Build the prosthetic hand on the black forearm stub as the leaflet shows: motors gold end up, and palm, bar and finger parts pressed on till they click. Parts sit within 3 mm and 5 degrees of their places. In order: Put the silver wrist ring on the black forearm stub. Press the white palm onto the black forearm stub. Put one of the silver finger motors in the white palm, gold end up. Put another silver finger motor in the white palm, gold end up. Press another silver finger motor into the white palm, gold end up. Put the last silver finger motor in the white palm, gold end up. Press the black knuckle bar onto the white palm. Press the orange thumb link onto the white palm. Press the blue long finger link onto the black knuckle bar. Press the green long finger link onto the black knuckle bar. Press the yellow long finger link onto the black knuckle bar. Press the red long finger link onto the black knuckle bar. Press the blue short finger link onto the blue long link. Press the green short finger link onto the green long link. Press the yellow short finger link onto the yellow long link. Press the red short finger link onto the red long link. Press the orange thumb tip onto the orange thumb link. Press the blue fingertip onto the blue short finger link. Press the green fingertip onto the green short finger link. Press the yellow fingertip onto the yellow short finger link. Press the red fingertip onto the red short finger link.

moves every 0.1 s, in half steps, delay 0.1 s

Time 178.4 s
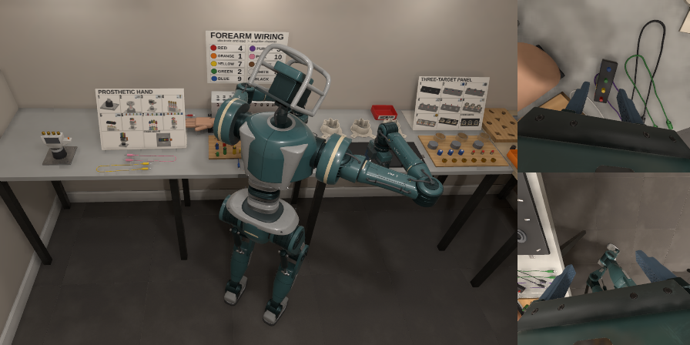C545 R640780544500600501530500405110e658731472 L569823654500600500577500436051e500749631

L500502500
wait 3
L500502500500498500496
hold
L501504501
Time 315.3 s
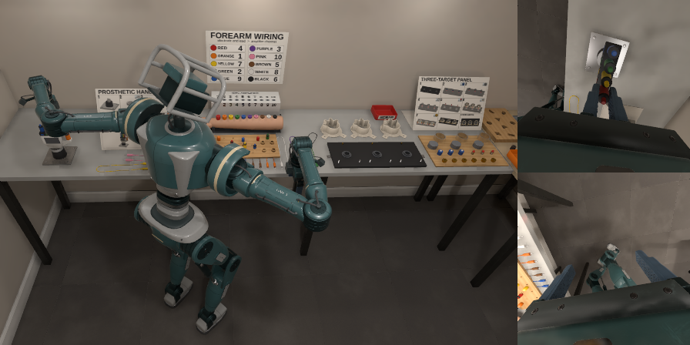C545 R554780516500600500516500401110e561732442 L286786600501600499491501600017e326731537

L500506500
hold
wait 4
L501502501
hold
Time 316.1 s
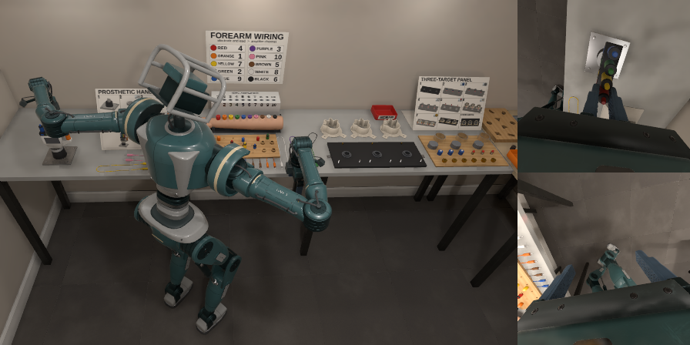C545 R554780516500600500516500401110e561732442 L285788600500600500491501600017e326732537

L501504501
L501506501
L501506501
L501506501
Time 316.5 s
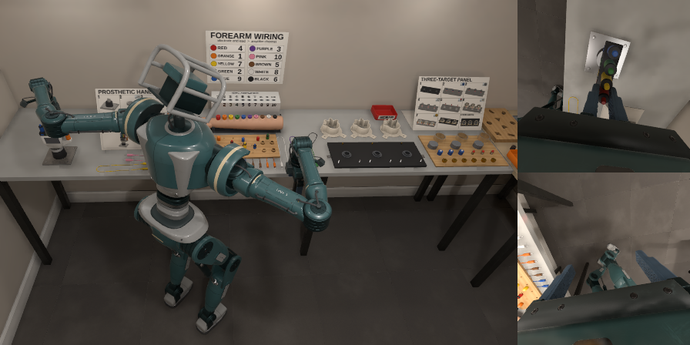C545 R554780516500600500516500401110e561732442 L286789600501600499491501600017e326732537

L500506500
L500506500
L500508500
L500506500
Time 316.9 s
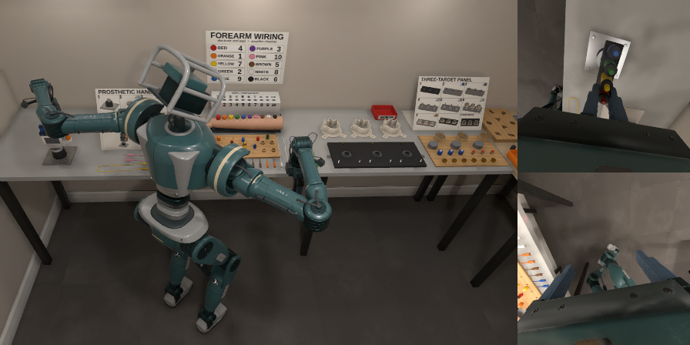C545 R554780516500600501516500401110e561732442 L286790600500600499491501600017e326732537

L500506500
L500506500
L499506501
L499508501
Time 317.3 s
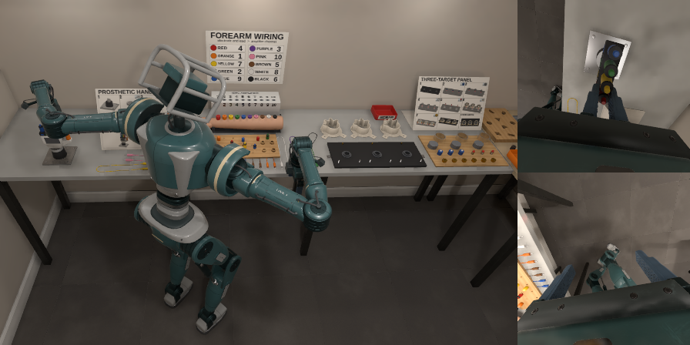C545 R554780516500600501516500401110e561732442 L286791600500600500491501600017e326733537

L501508501
L499502501
hold
hold
hold
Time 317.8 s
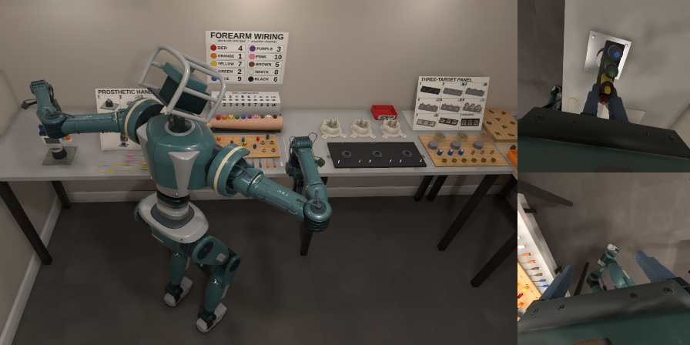C545 R554780516500600501516500401110e561732442 L286791600500600499491501600017e326733537

hold
hold
hold
L501500501
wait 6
L499498501
hold
hold
hold
hold
hold
L500496503
hold
L500500500
hold
